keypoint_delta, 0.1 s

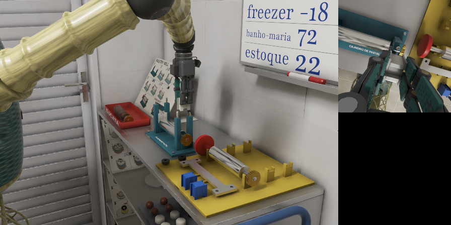R 49 329 1215, 0 100 -1, 43 -1 -90, 28. Base. Camera 546, -1 30 95, 100 2 0

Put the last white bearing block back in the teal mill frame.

R500521499504499492496500510 B500500500
